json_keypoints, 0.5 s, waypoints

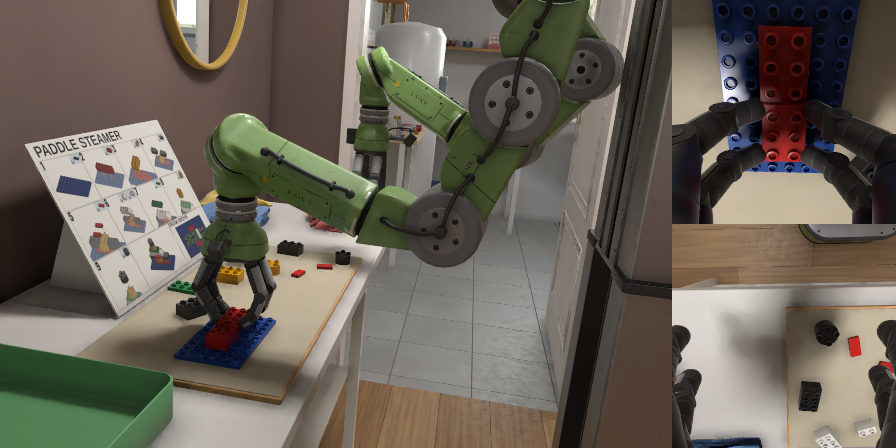R 347 -301 147, 0 0 -100, 0 100 0, 126, tips 18 -74 147, 18 74 147, -18 74 147, -18 -74 147. L 472 147 43, 0 0 -100, 100 -1 0, 25, tips 18 20 145, 18 -20 145, -18 -21 145, -18 20 145. Base. Camera 167 985 433, 18 -95 -26, -98 -20 6
{"right": {"points": [347.0, -300.7, 267.5, 346.8, -373.6, 147.4, 346.8, -227.5, 147.6], "thumb": [18.4, -73.8, 146.7], "index": [18.4, 73.6, 146.7], "middle": [-18.4, 73.6, 146.7], "ring": [-18.4, -73.6, 146.7]}, "left": {"points": [471.6, 147.3, 163.2, 494.2, 147.1, 43.2, 449.3, 147.4, 43.2], "thumb": [18.5, 20.5, 145.3], "index": [18.4, -20.4, 145.3], "middle": [-18.4, -20.5, 145.0], "ring": [-18.4, 20.4, 145.2]}, "base": [0.0, 0.0, 0.000]}

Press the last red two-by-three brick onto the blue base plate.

{"right": {"points": [346.9, -300.6, 267.6, 346.8, -373.5, 147.5, 346.8, -227.4, 147.7]}, "left": {"points": [468.2, 146.8, 155.5, 483.4, 146.6, 35.6, 453.1, 146.9, 35.5], "thumb": [18.4, -4.8, 133.4], "index": [18.4, 15.3, 126.7], "middle": [-18.4, 14.9, 126.1], "ring": [-18.4, -15.1, 126.0]}, "base": [-0.1, 0.1, 0.000]}
